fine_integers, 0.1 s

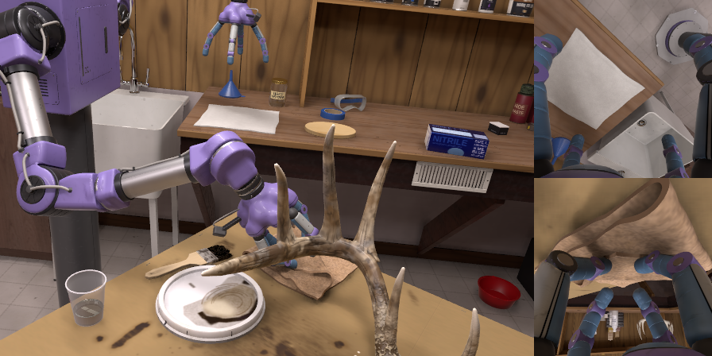R 731 -424 40, 59 17 -79, 35 83 44, 50, tips 0 -34 179, 34 0 179, 0 35 178, -34 0 179. L 444 406 298, 0 0 -100, 0 -100 0, 195, tips 0 110 179, 110 0 179, 0 -110 179, -110 0 179. Camera 698 -1289 583, -5 91 -41, 99 10 9
73137,-42437,3982,6470,24489,4454,4993,0,-3441,17868,3446,29,17867,21,3511,17849,-3419,-38,17931,44382,40555,29757,31414,-2,5,19540,0,10978,17881,10986,0,17877,-1,-10986,17877,-10986,0,17877

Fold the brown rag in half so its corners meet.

73101,-42444,3796,6484,24491,4450,4934,0,-3260,17876,3247,17,17869,23,3316,17847,-3123,-39,17879,44411,40557,29751,31421,-12,2,19540,0,10979,17881,10987,0,17877,-1,-10987,17877,-10987,0,17877
